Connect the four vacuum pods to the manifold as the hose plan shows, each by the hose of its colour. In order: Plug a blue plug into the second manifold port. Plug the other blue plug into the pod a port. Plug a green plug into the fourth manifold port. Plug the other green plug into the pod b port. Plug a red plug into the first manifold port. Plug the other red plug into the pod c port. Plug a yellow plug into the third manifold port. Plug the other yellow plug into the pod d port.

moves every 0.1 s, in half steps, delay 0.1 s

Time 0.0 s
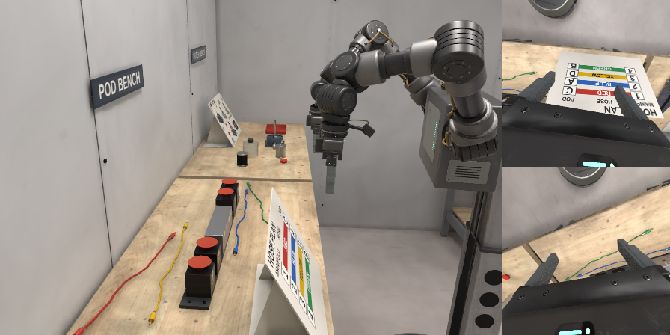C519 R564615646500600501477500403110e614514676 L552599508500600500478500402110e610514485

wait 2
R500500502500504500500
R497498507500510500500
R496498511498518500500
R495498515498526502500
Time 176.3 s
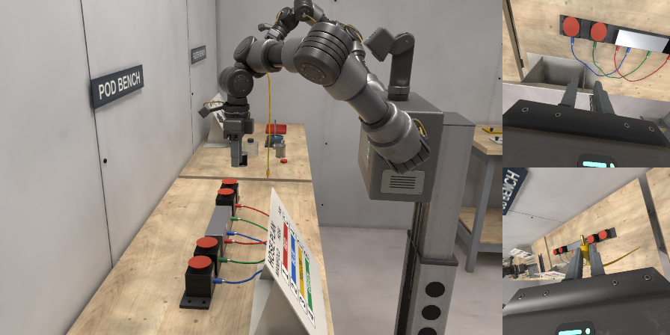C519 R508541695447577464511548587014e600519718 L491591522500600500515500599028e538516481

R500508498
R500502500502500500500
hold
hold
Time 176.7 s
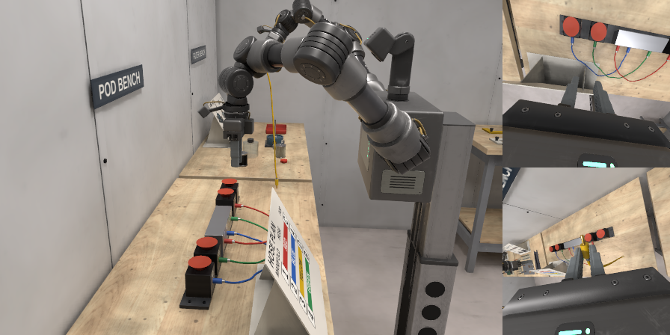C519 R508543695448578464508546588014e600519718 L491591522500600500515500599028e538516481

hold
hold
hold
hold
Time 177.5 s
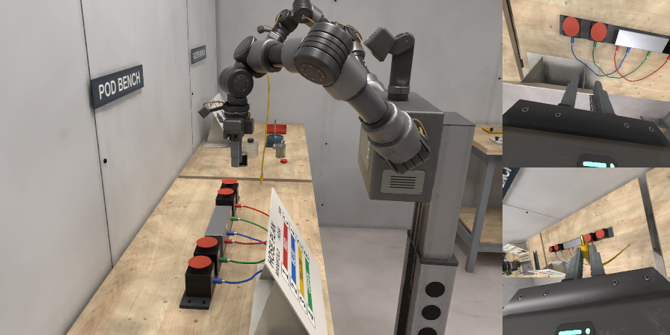C519 R509543695448578465508546589014e600519718 L491591522500600500515500599028e538516481

hold
hold
hold
hold
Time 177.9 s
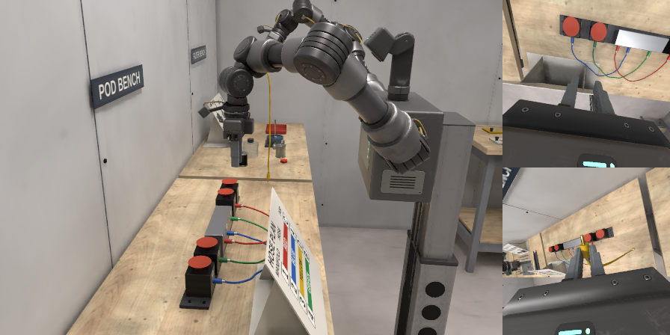C519 R509543695448578465508546589014e600519718 L491591522500600500515500599028e538516481

hold
hold
hold
hold
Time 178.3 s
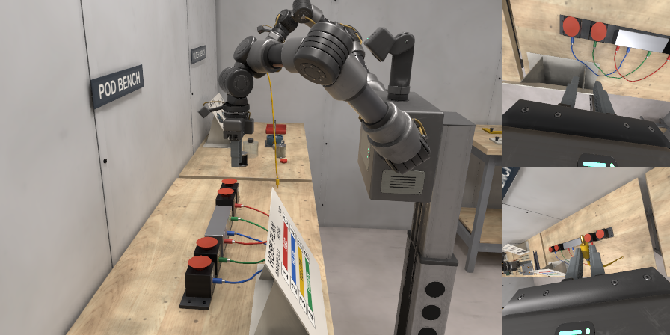C519 R509543695448578465508546589014e600519718 L491591522500600500515500599028e538516481

hold
hold
hold
hold
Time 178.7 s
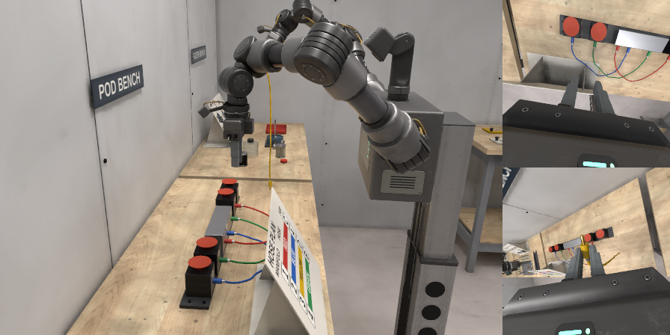C519 R509543695448578465508546589014e600519718 L491591522500600500515500599028e538516481

hold
hold
hold
hold
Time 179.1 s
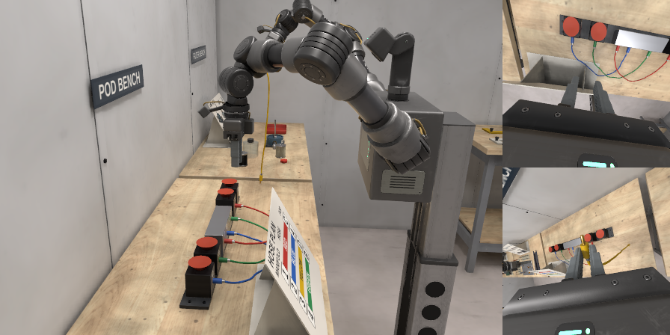C519 R509543695448578465508546589014e600519718 L491591522500600500515500599028e538516481

hold
hold
hold
hold
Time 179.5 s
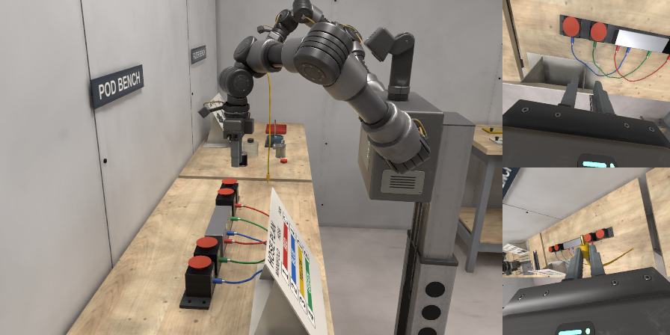C519 R509543695448578465508546589014e600519718 L491591522500600500515500599028e538516481

hold
hold
hold
hold
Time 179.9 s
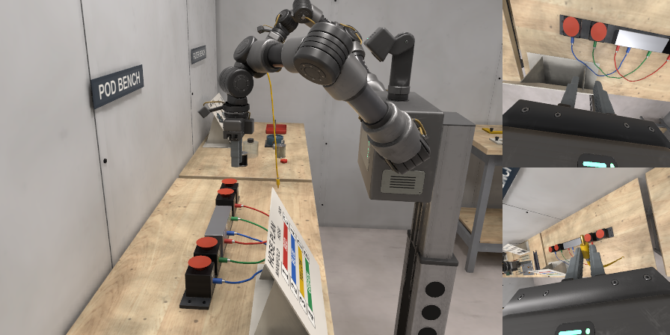C519 R509543695448578465508546589014e600519718 L491591522500600500515500599028e538516481

hold
hold
hold
hold
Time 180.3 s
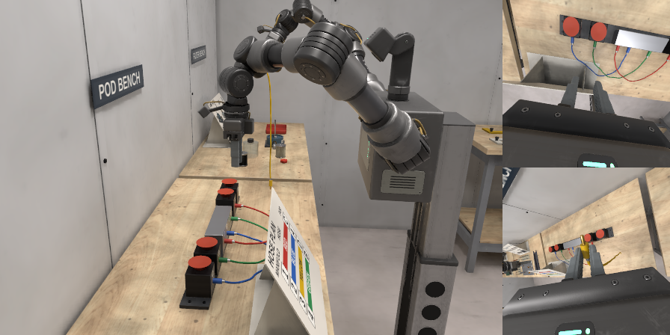C519 R509543695448578465508546589014e600519718 L491591522500600500515500599028e538516481

hold
hold
hold
hold
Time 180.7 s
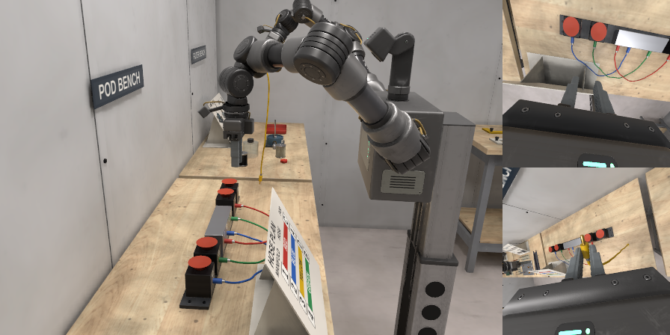C519 R509543695448578465508546589014e600519718 L491591522500600500515500599028e538516481

hold
hold
hold
hold
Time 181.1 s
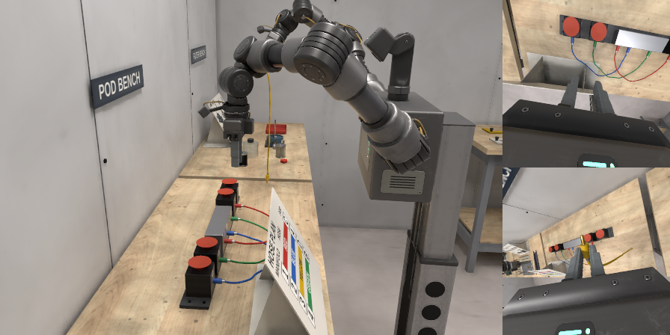C519 R509543695448578465508546589014e600519718 L491591522500600500515500599028e538516481

hold
hold
hold
hold
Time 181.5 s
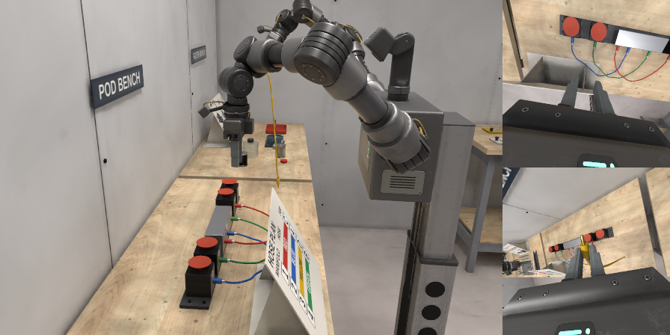C519 R509543695448578465508546589014e600519718 L491591522500600500515500599028e538516481

hold
hold
hold
hold
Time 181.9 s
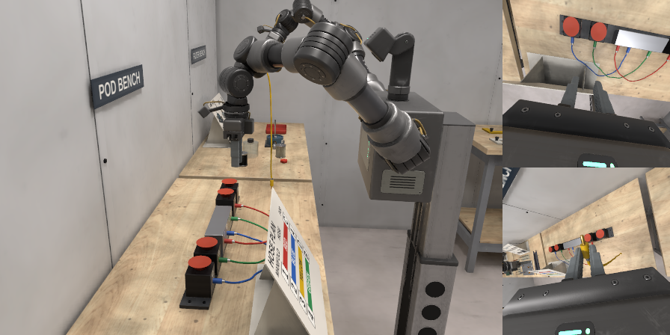C519 R509543695448578465508546589014e600519718 L491591522500600500515500599028e538516481

hold
hold
hold
R501510496
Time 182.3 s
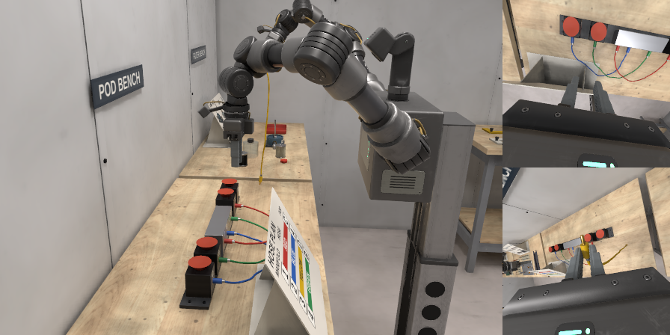C519 R509543695448578465508546589014e600519718 L491591522500600500515500599028e538516481

R503522494502498498500
R503532492501498496500
R500538488503496495500e501508506
R497548478505494495500
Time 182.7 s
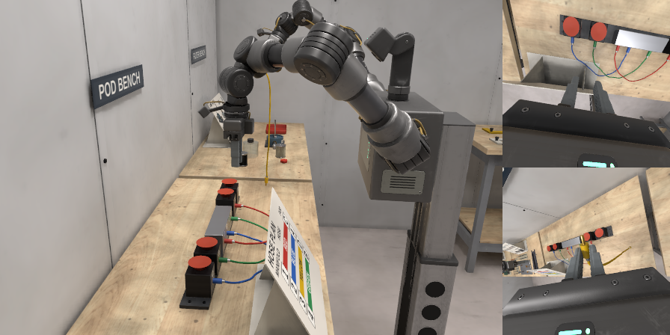C519 R509547694450579465508545589014e600521719 L491591522500600500515500599028e538516481

R496552468507492493500
R495556462509492493500e471518506
R493556461511490492500
R492556459513488492500
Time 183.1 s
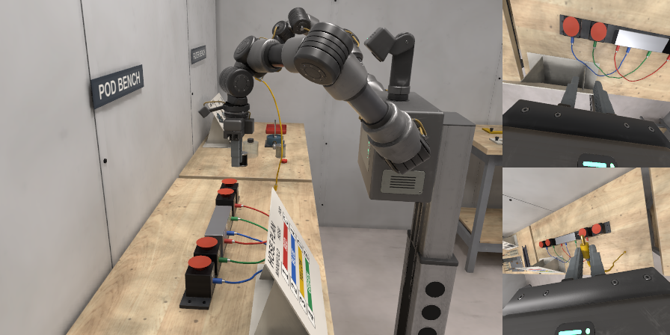C519 R508558688455583467505540592014e597524720 L491590522500600500515500599028e538516481

R494554456513486494500
R496550454513486494500
R495548452515486494500
R495544450513486492500
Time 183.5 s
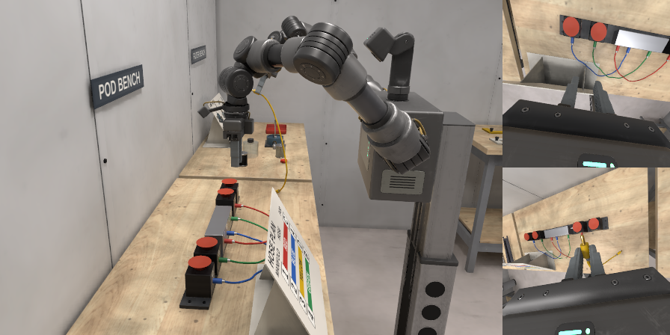C519 R506570679462588471498530595014e590524718 L491591522500600500515500599028e538516481

R493542448513486492500
R493542448511490492500
R491544449509492493500
R493544450507494493500
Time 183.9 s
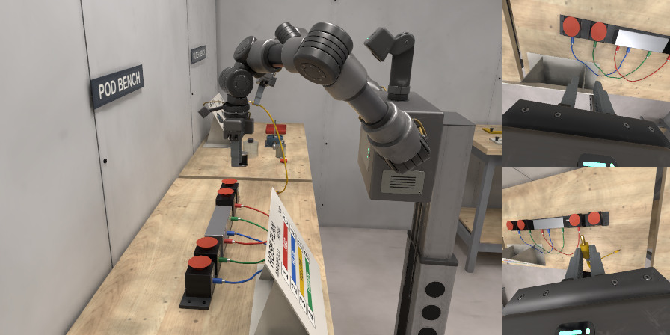C519 R505579668470593477491521597014e581522713 L491591522500600500515500599028e538516481

R495542450505498493500
R495542450505500493500e461496469
R497540448503498494500
R499538448503498494500
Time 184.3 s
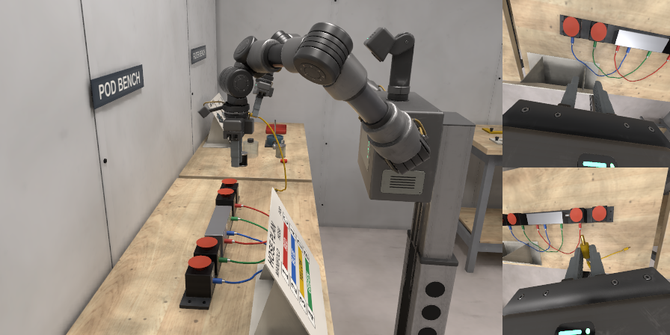C519 R503588657476595481489517598014e572522706 L491591522500600500515500599028e538516481

R499540450503500492500
R497540450503500492500
R495540450503500494500
R497540450501500494500
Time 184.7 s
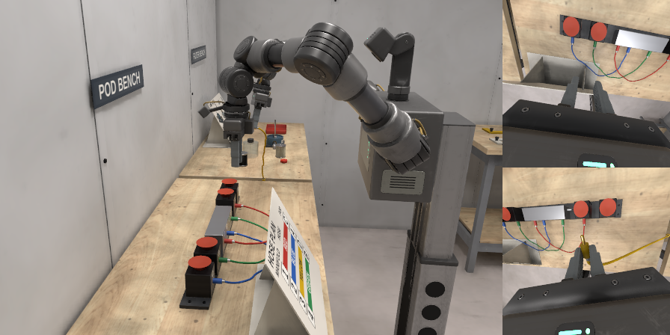C519 R503597646481597483490515598014e562522699 L491591522500600500515500599028e538516482

R499538448501500494500
R497540448503498495500e462506457
R495542448503498495500
R495542446501500494500
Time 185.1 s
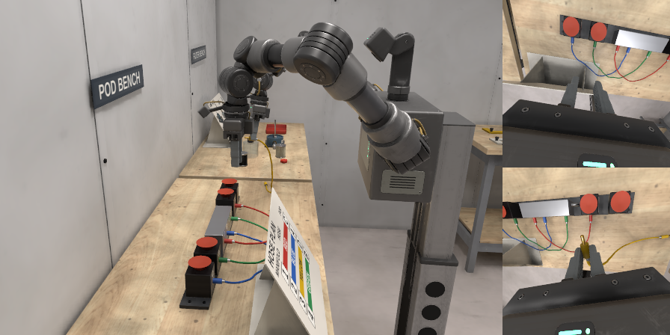C519 R502605635486598485490513599014e553525690 L491591522500600500515500599028e538516482

R494542444501500494500
R493544447503500495500
R493544447504502497500
R491542449502502498500
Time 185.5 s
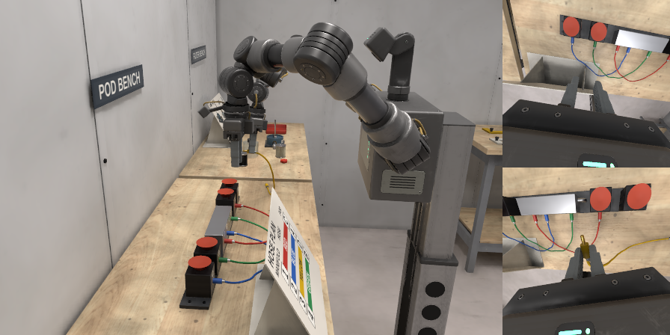C519 R501615624490599487490512599014e544529680 L491591522500600500515500599028e538516481

R491544453501502496500
R490544455503504495500
R489544453503506495500
R487544449501508496500
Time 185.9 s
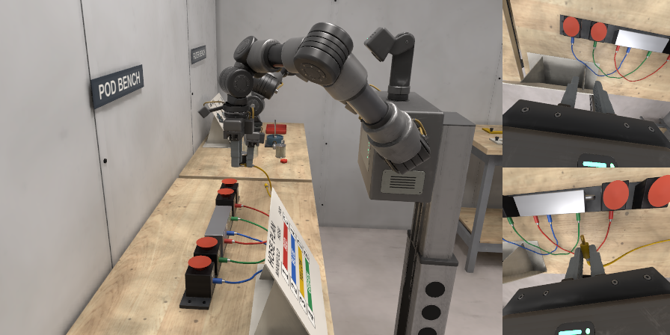C519 R499623614492599489492511599014e537535669 L491591522500600500515500599028e538516481

R489544449501508496500e476528443
R491544449501510496500
R491544451501510496500
R492548455501510496500
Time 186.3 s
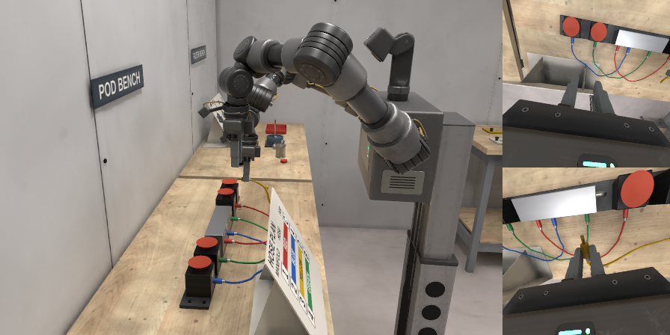C519 R496634602496600491499509600014e531541656 L491591522500600500515500599028e538516482

R492550459501510496500
R493554463499508496500
R493558467499506496500
R493560477500504498500
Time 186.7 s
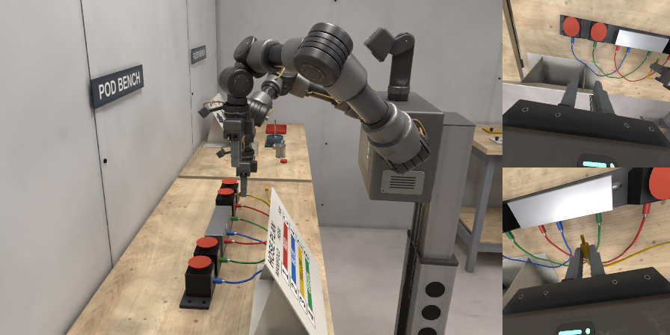C519 R494645593499600492506508600014e527550645 L491591522500600500515500599028e538516482

R494562487
R497564490
R497562492
R495556495
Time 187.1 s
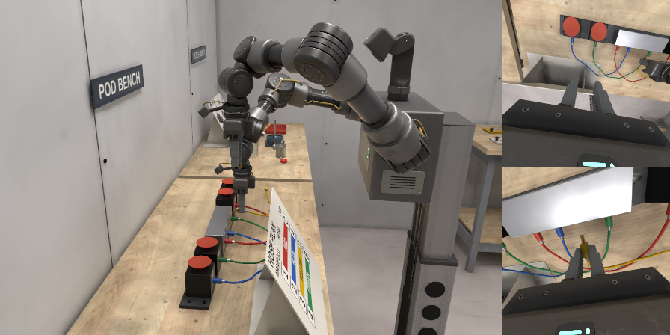C519 R493658589500600492508508599014e524561640 L491591522500600500515500599028e538516482

R494548499
R498538500
R500526500
R500512500
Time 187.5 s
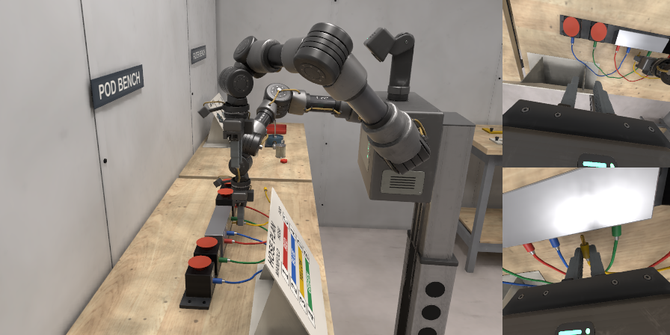C519 R492669589500600492508508599014e523569638 L491591522500600500515500599028e538516482

hold
hold
R500500500500502500500
hold
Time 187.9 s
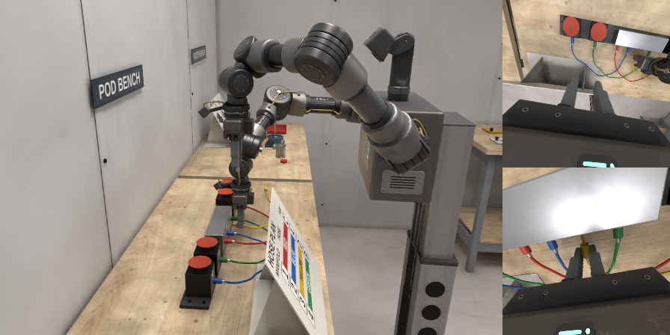C519 R492670589500600492508508599014e523570638 L491591522500600500515500599028e538516482

hold
hold
R498500502
R494502501
R492502501
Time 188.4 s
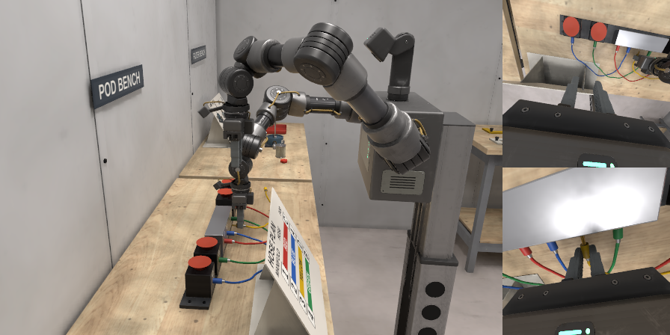C519 R492671589500600492509508599014e523571638 L491591522500600500515500599028e538516482

R494502501
R496502501
R496502499
R494500499
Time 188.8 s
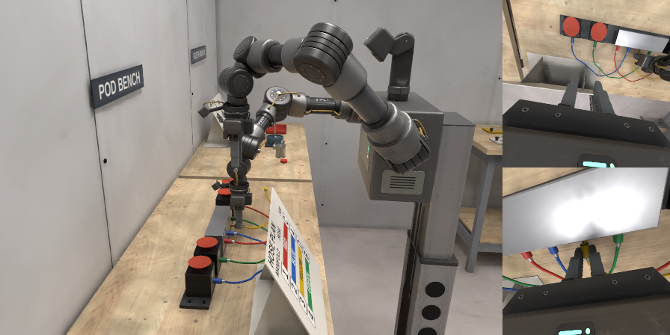C519 R490671589500600492509508599014e523571637 L491591522500600500515500599028e538516482

R494500501
R494500501
R494500501
R494500501
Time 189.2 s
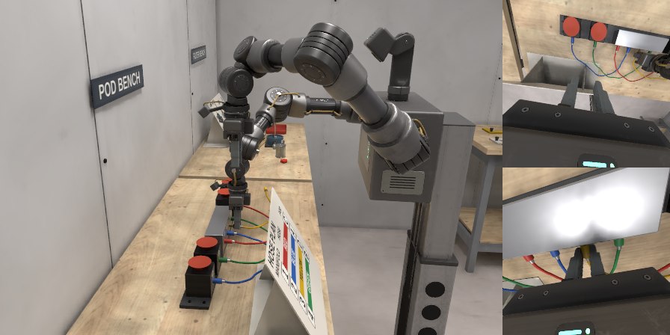C519 R489671589500600492509508599014e523572636 L491591522500600500515500599028e538516482

R500500500
hold
hold
hold
